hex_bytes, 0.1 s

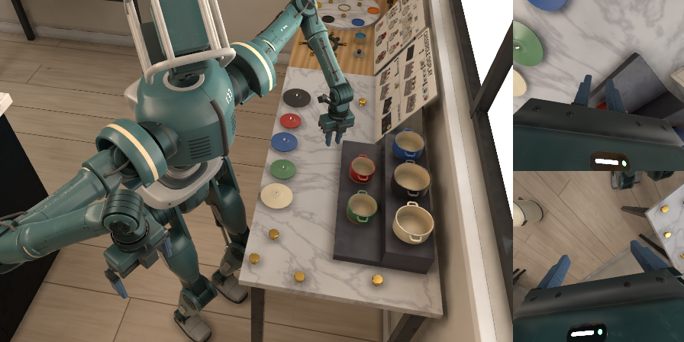R -224 836 459, 0 100 0, 63 0 78, 110. L 277 1117 1123, 0 100 0, 94 0 33, 26. Base. Camera 1216, 1 75 66, 100 -1 0

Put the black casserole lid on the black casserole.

8008008008008008000008F28338067E87FE785C37800800800
